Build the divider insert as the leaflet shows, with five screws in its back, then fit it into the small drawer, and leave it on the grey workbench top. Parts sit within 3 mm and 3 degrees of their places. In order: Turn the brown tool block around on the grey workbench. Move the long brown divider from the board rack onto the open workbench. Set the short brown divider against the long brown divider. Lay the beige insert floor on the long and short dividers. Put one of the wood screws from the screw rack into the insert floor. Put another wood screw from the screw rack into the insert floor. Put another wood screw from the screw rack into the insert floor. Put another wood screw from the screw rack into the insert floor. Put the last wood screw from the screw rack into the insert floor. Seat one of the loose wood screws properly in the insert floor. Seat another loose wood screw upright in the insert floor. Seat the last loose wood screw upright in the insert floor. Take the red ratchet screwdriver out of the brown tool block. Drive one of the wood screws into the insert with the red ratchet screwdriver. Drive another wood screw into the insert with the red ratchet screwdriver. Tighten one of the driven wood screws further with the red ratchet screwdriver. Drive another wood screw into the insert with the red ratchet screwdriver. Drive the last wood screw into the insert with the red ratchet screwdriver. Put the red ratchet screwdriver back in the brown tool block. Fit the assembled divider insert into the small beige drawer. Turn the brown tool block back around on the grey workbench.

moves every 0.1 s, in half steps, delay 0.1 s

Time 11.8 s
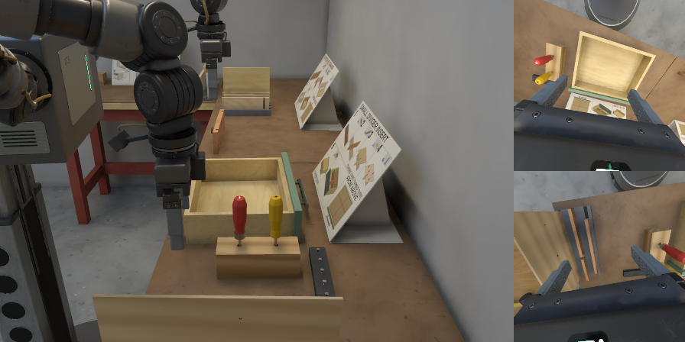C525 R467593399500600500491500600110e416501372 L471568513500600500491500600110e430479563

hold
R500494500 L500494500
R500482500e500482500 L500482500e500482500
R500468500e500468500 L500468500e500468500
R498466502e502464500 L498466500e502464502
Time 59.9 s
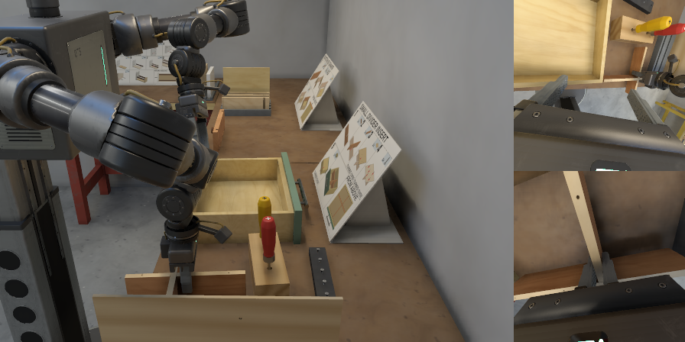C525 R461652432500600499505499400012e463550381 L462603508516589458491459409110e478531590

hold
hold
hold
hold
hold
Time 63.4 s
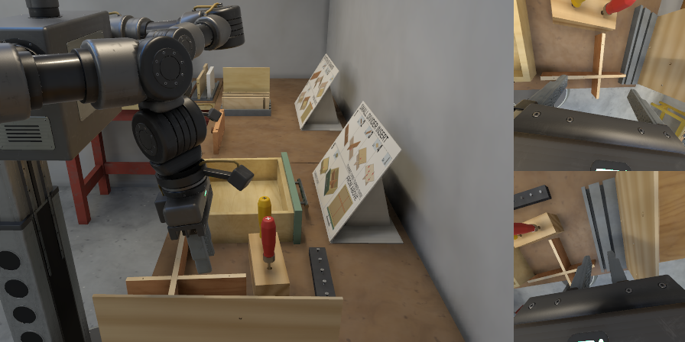C525 R479599382517598502500502400030e419524349 L460603453517589459492459409110e476531536

R504472395499502496500
R505480419497502496500e471502492
R503488451
R501492480
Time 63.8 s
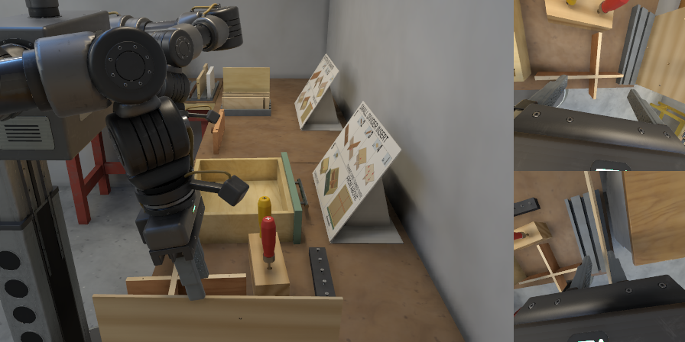C525 R480594363520598502499502400030e409528345 L460603450517589458492459409110e475532533

hold
R500498500
L500500500
hold
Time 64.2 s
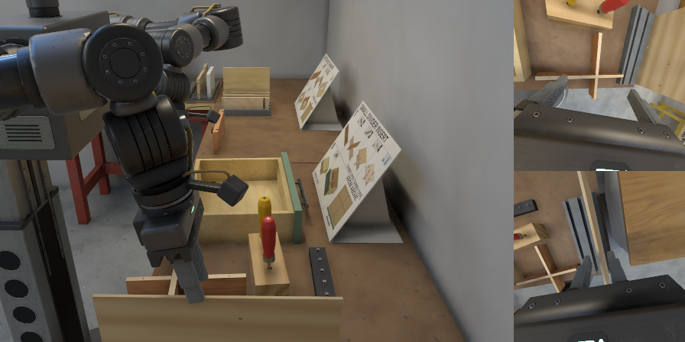C525 R480593362521598501499502400030e408527345 L460603451517589458492459409110e475532533

hold
hold
R500500502
hold
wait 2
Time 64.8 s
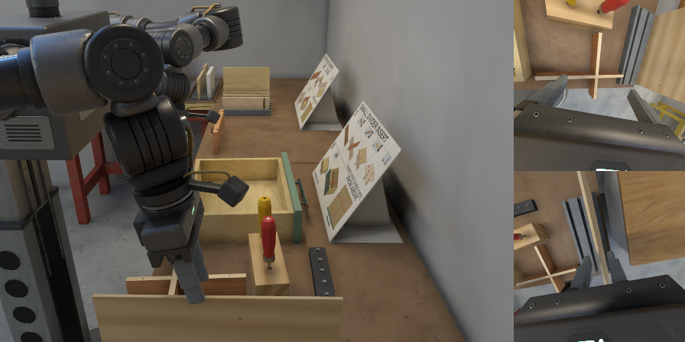C525 R480593362520598501499501400030e408527345 L460603451517589458492459409110e475532533

R506522503502500514500
R511542509502500526500
R513552508500500528500
R511548505501500520500
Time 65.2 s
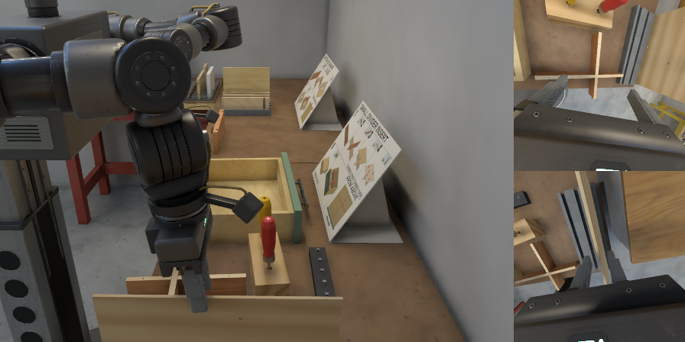C525 R481599363510600502499502400030e414525348 L460603451517589458492459409110e475532533

R504542501502500512500
R500536500501500506500
R498528500499500504500
R500518502
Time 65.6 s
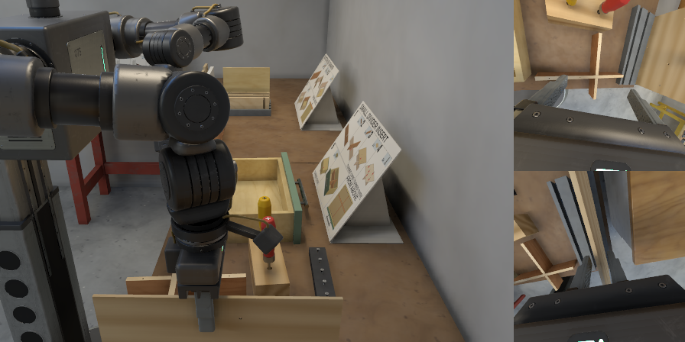C525 R482607363501600502499502400030e423525351 L460603451517589458492459409110e475532533

hold
R502502502
hold
R498500500500500500470
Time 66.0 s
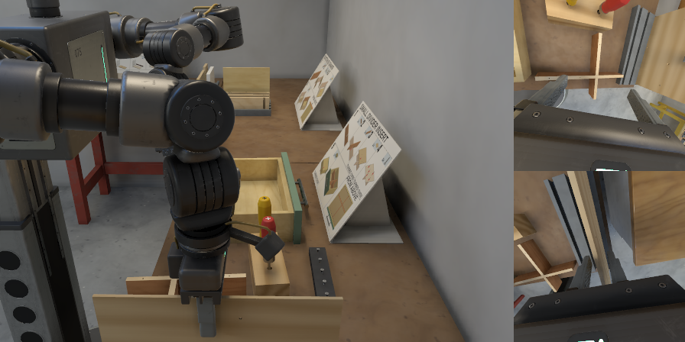C525 R482609363500600502499502400030e424525351 L461603451517589458492459409110e475532533

hold
hold
R500498500
hold
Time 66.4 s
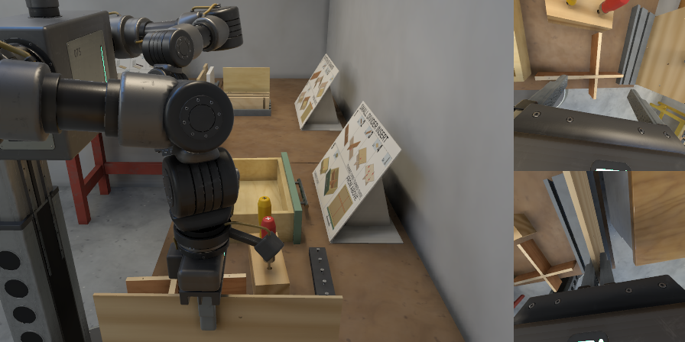C525 R482609363500600502499502400005e424525351 L460603451517589458492459409110e475532533

hold
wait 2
R492478501502500500500
R486460500504500499500
R493450507511500494500
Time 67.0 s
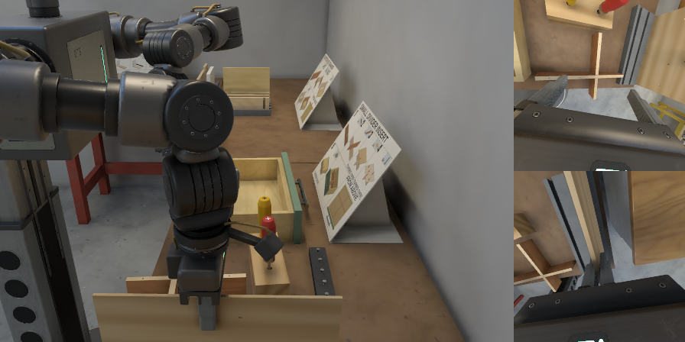C525 R482608363500600502499502400005e424525351 L461603451517589458492459409110e475532533

R506452515525502490500
R528456528544504484500e472506488
R545460534559506478500e470514486
R552468529559506476500
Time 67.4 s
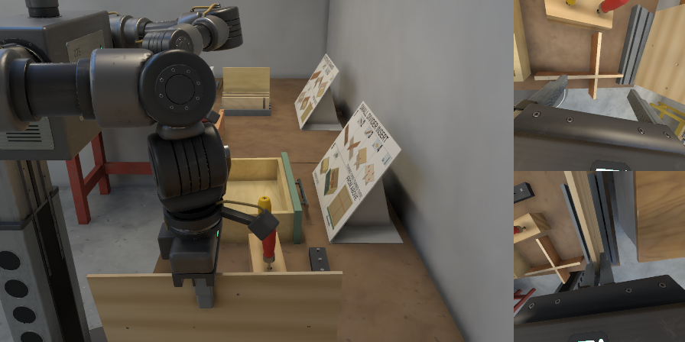C525 R483599365506598517498517401005e419524349 L460603451517589458492459409110e475532533

R556468529561506473500
R556466529563506473500
R556464527563506473500
R558464526563506473500
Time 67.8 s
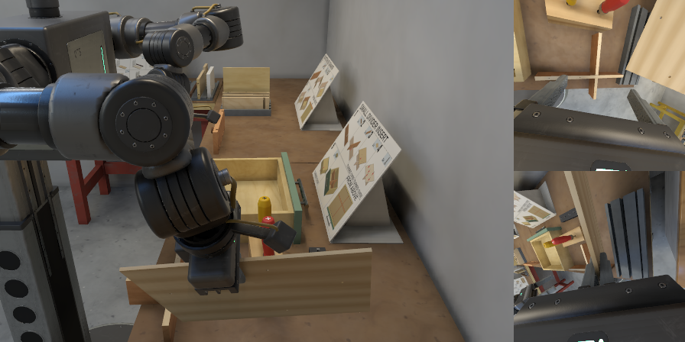C525 R493593371522581554501555417005e416530347 L460603451517589458492459409110e475532533

R558466524561506473500
R552466525559504474500
R540470523557504476500
R508484525546504482500
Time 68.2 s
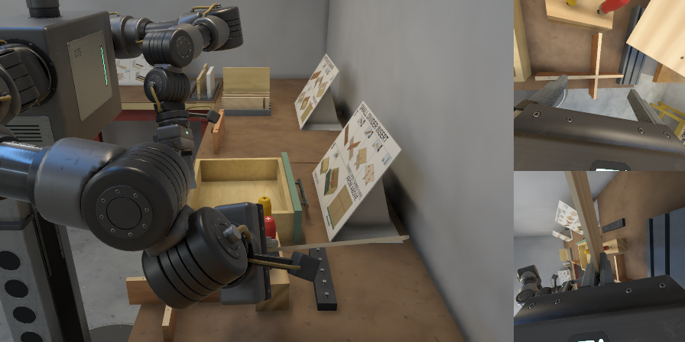C525 R505586376536547581511584447005e416539346 L460603451517589458492459409110e475532533

R474498530537504487500
R436512535525504490500
R407524539516504496500
R390532539512504498500
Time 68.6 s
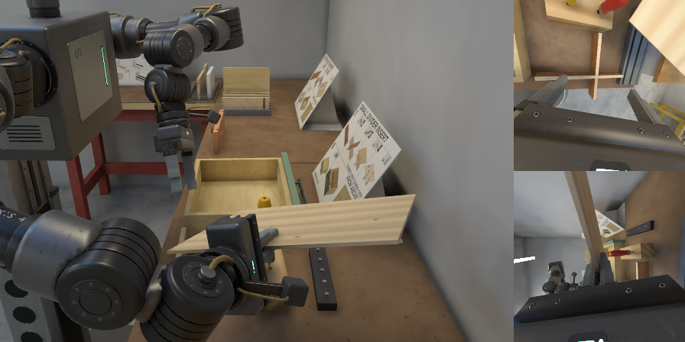C525 R502586382542521588518593469005e406549344 L461603451517589458492459409110e475532533

R388536538512502498500
R392540539512502498500
R397542541510502501500
R399538542510502501500
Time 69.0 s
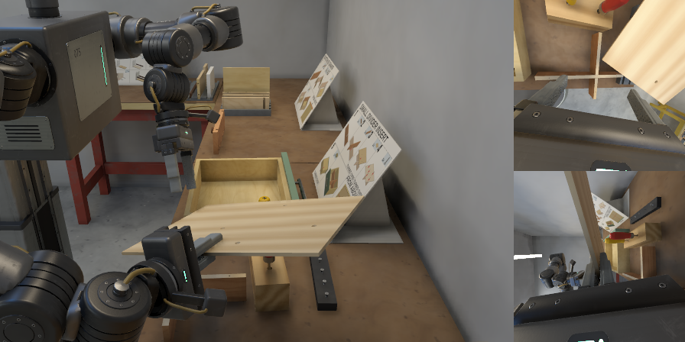C525 R481593389545515588518595475005e389547341 L460603451517589458492459409110e475532533

R399534540510502499500
R399536540510502499500e464490501
R400538538510502499500e474496500
R401542540510502499500e484502500
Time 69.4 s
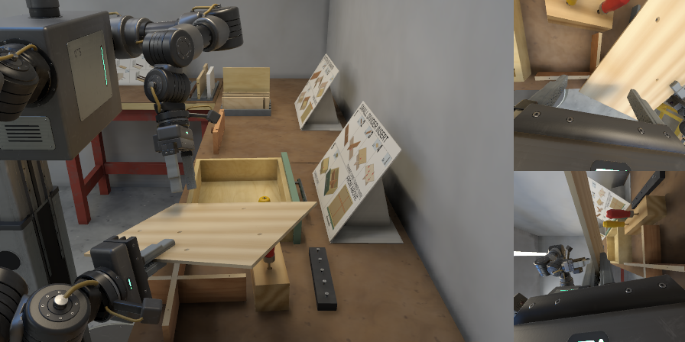C525 R461601397547509588518596480005e381543341 L460603451517589458492459409110e475532533

R399542542510502501500
R399542544510502501500
R399538544510502499500
R399538544510502499500
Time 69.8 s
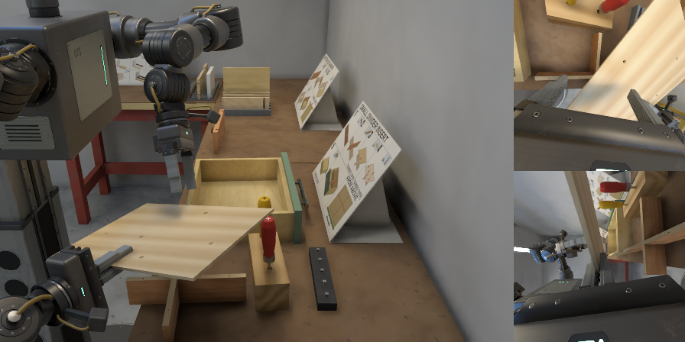C525 R439611406549503587518597486005e380545341 L460603451517589458492459409110e475532533

R403540546510504501500
R432542548510514501500e541576506
R466542549510528503500e530600512
R507544552513542504500e511622523
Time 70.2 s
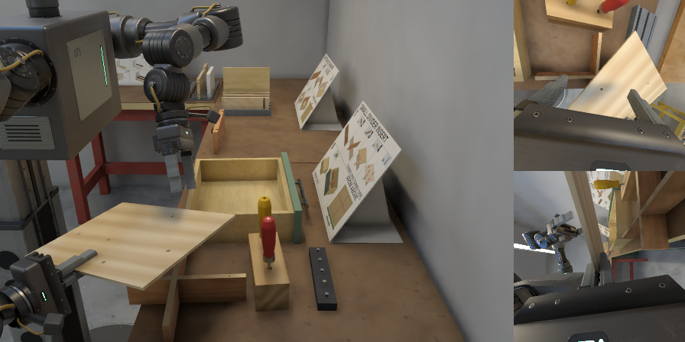C525 R423618414554499584517598490005e385553342 L460603451517589458492459409110e475532533

R534544554513554506500e495638535
R550542556513562506500e477646550
R554538551511564509500e456644563
R554538551511566509500e439646581
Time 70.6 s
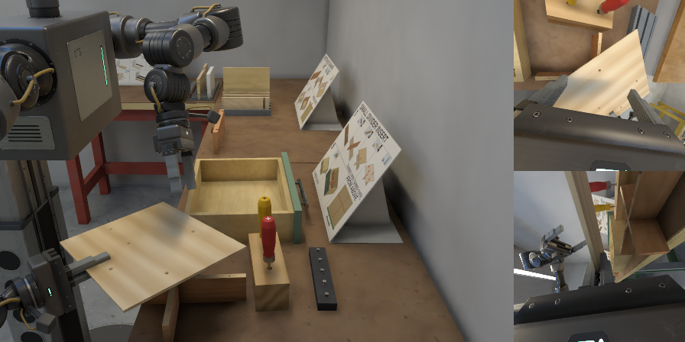C525 R428627424580496560510599493005e385579348 L460603451517589458492459409110e475532533

R550542552511564509500e425646603
R541542551511556505500e423632618
R535540550508546503500e430608619
R527532547506530501500e445578598
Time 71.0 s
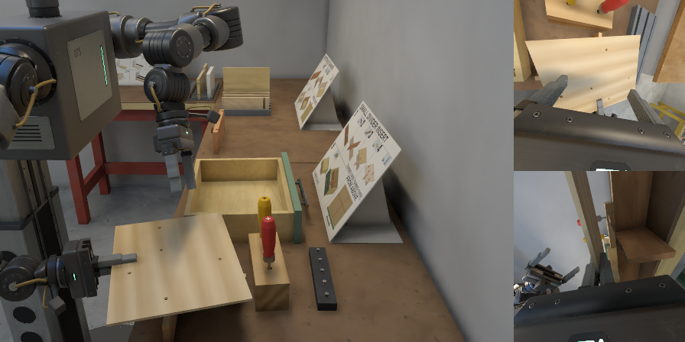C525 R437635433598500520501600498005e371606367 L460603451517589458492459409110e475532533

R520522542504514501500e461548570
R510514531500504500500e476524542
R505510520e483512527
R499506510e490506514
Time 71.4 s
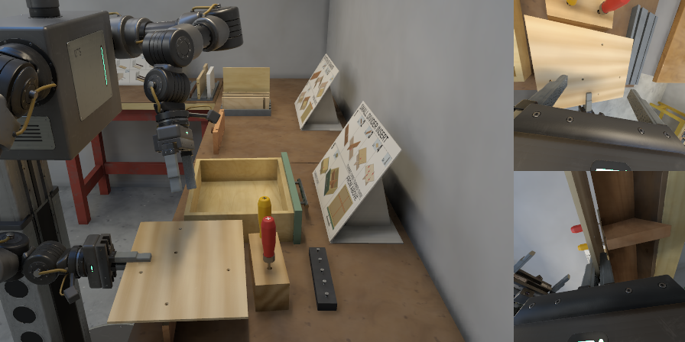C525 R441641442600502505498600500005e361618383 L460603451517589458492459409110e475532533

hold
hold
R500498502501500496500
hold
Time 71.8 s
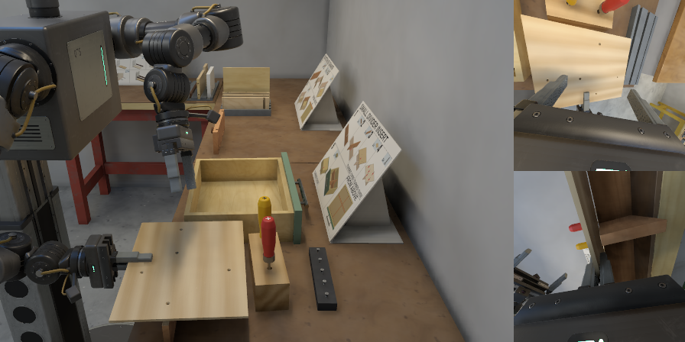C525 R441642442600501506499600500005e361619384 L460603451517589458492459409110e475532533

hold
hold
R500500498
R501504496497502496500e488498504
R501508496e483498508
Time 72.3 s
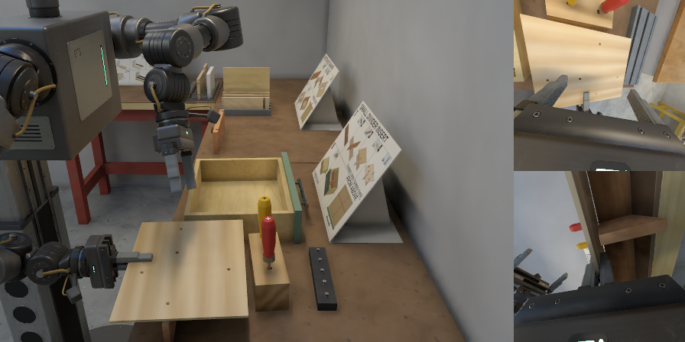C525 R441642443600500505500600501005e361619384 L460603451517589458492459409110e475532533

R500508498e483498508
hold
hold
R500498498
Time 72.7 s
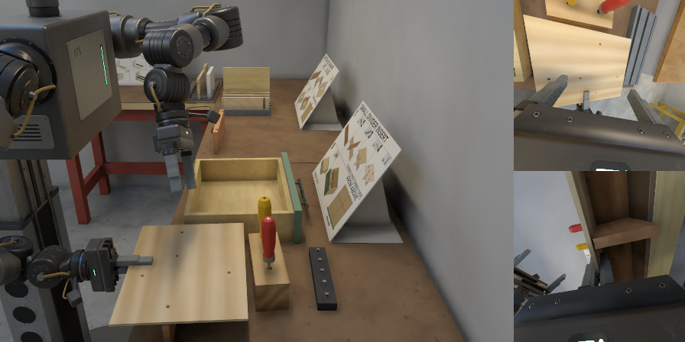C525 R441643442600500505500600500005e358618385 L460603451517589458492459409110e475532533

hold
hold
hold
R500498502
R502498502e489500506
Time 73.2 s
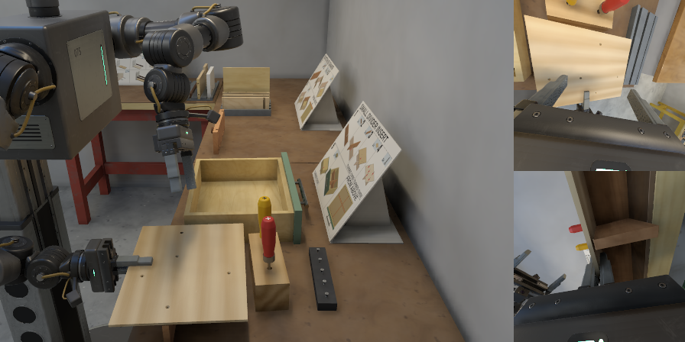C525 R441643442600500505500600500005e358618385 L460603451517589458492459409110e475532533

R502498502500502498500e483500508
R502498502e483500508
R500498502
hold
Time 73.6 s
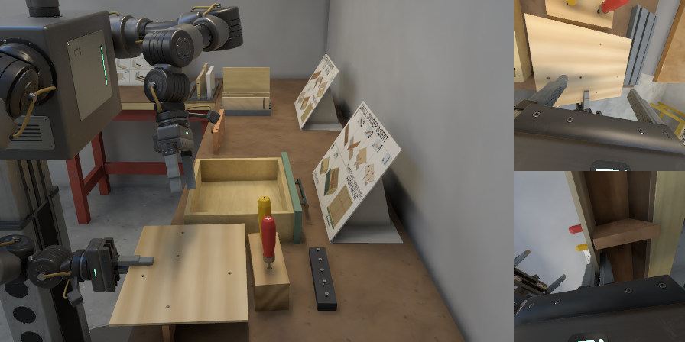C525 R442643442600500504500600500005e356618387 L460603451517589458492459409110e475532533

hold
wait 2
R498500500e488496502
Re482496504
R498502500500500500515
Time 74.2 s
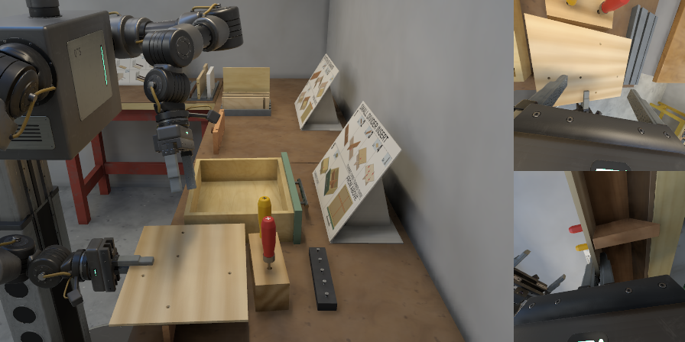C525 R442644442600500504500600500005e354618387 L460603451517589458492459409110e475532533

Re490498501
hold
hold
hold
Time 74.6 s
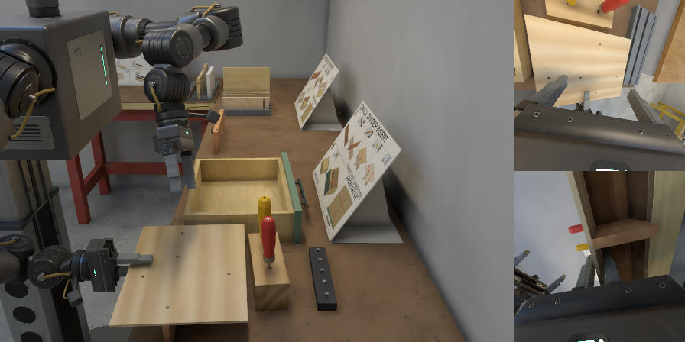C525 R442644442600500504500600500020e352618388 L460603451517589458492459409110e475532533

hold
R474500500 L466522503472506514460
R447500499e456478500 L434540507446510530460
R432500501e438470505 L413552516429512538460
R434500505e444472506 L412544518425512539460
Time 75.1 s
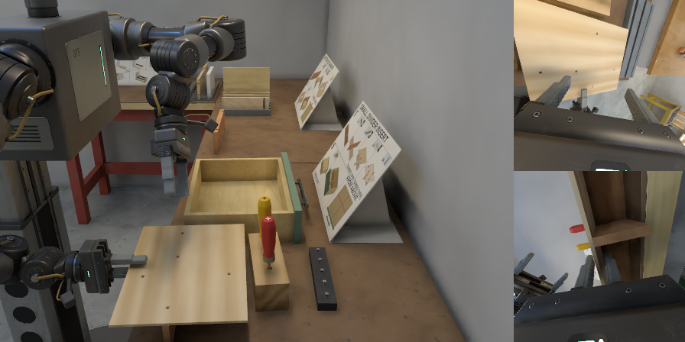C525 R437644441600500504500600500020e349616388 L454607450508582444493444417091e479544543

R446500503e462480503 L412540522426512534460
R462492499500498500500e477484497 L417538526429508528461
R480462499502494500500 L416538534433500513500
R496430503504486499496 L415538544438492503500
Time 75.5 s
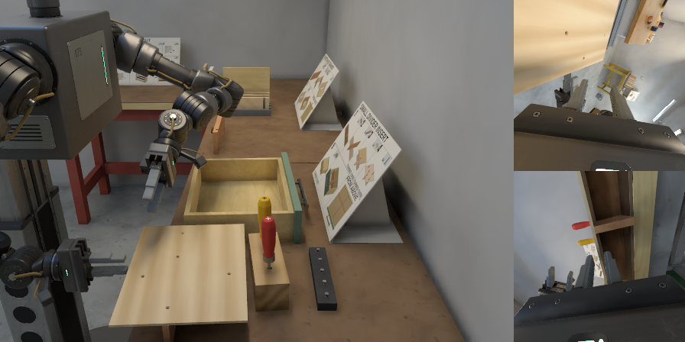C525 R426643442600500504500600500020e340611388 L438615455487545412505412454034e469591575

R527414517508466499500 L414542552443482494500e297650607
R553414531514446498500 L425544555452470490500
R578420542520426497500 L450552549466450489500
R591426546522414497500 L478560543481432491500
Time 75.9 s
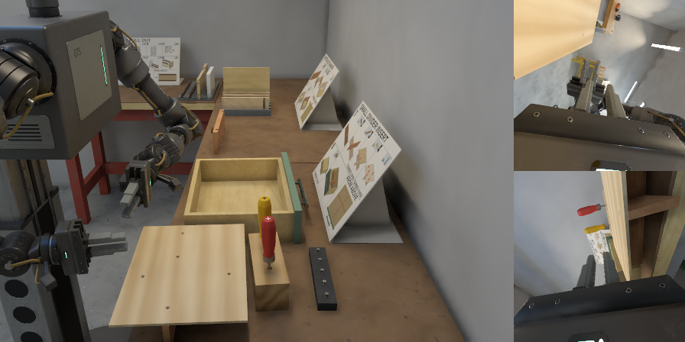C525 R430629445597499525500600505016e348603373 L421623464497510401506401490024e431622596

R592430552518412501500 L498570541493420493500
R585434557515416508500 L507574539499416494500
R578442568507426519500 L506578531501426496500
R575450578498436527500 L503584524501442496500e380510436
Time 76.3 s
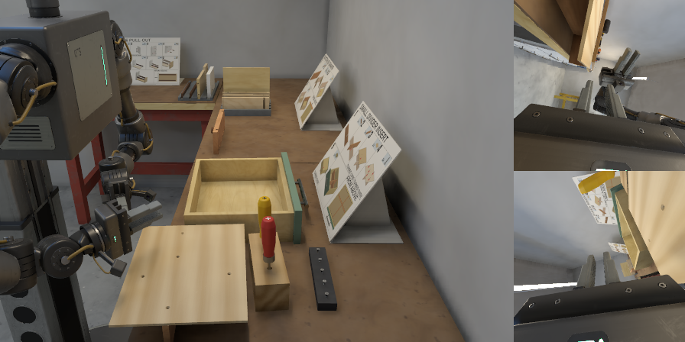C525 R447614456568493573492598517016e379589353 L420636472544500410502400500024e388633597

R574456585491444534500 L501590508502466498500
R575460589485450538500 L502594498
R576470582475462540500 L501594496
R576484570467476541500 L502588500
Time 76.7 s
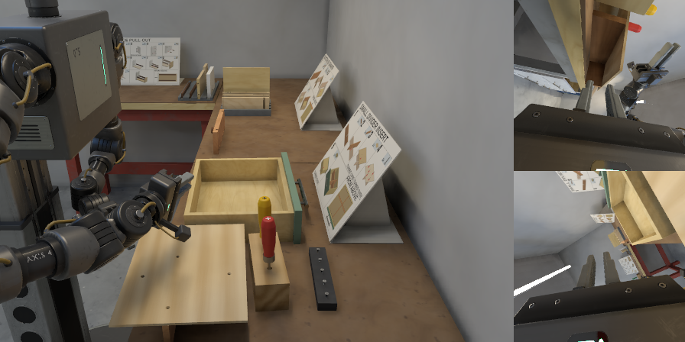C525 R461605472535506594467594506016e404588354 L420654474566500425500400500024e372635587

R577506548453502541500e651468552 L500566502
R581524527439524539500 L500546502
R582534509428536534500 L500522500
R583534501426542533500
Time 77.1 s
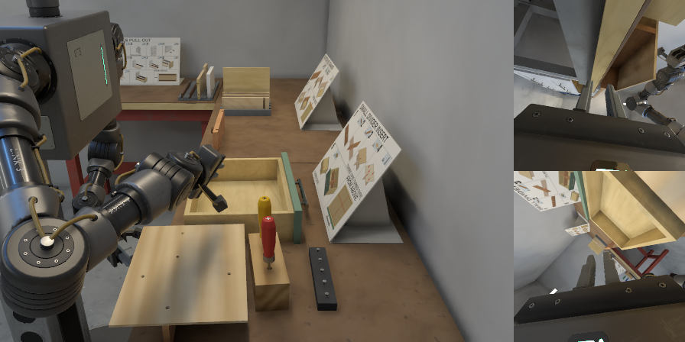C525 R476606483526541587442579480016e434584365 L420668474566500425500400500024e372636581

R584530496422546533500
R583526499422546533500e666336675
R578520497420546533500e635310699
R574520492420546533500e592310713
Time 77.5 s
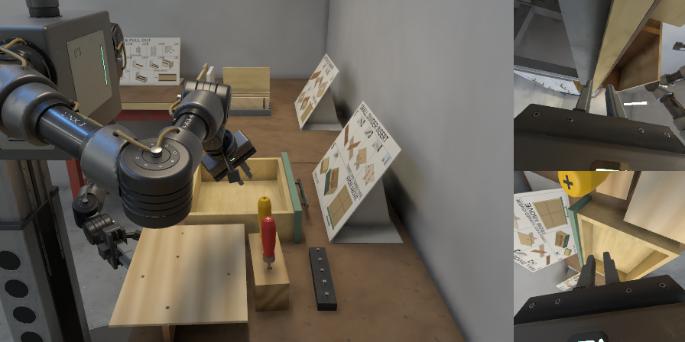C525 R495613483530586540416544468016e473551400 L420669474567500425500400500024e372635581

R569520486430542532500e550352703
R570526482443538528500e521402681
R573536476469528523500e507452622
R577554471490518517500e503500564
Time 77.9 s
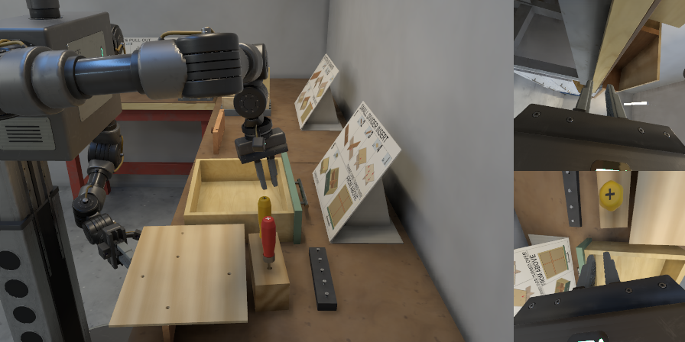C525 R507617481517598496404516478016e480532428 L420668475567500425500400500024e372636581

R580566465506512513500e504532530
R580572463512508512500
R576570467514508510500
R569568472514508510500
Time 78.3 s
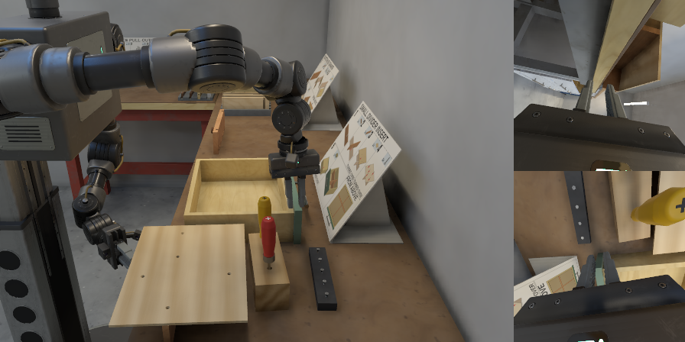C525 R523628474506600492401505488016e480535438 L420669474566501425500400499024e372636581

R552574481511506507500
R535580487507502505500
R518574496504500501500
R506562503
